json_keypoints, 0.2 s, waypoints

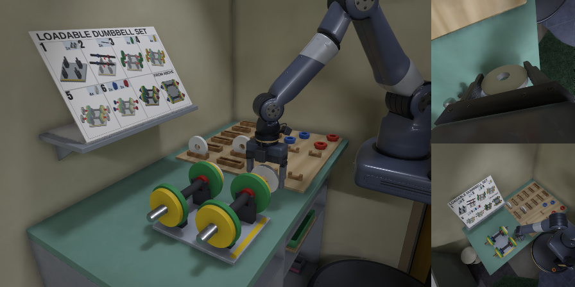R 359 333 78, 0 0 -100, -100 1 0, 89. Base. Camera 25 1067 517, 53 -76 -37, -83 -56 -3
{"arm": {"points": [359.0, 333.1, 198.1, 413.6, 332.9, 78.2, 305.0, 333.5, 78.0]}, "base": [0.0, 0.0, 0.000]}

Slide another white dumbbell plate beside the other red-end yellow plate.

{"arm": {"points": [359.4, 338.2, 199.4, 409.0, 338.3, 79.5, 310.1, 338.8, 79.4]}, "base": [0.0, -0.1, 0.000]}
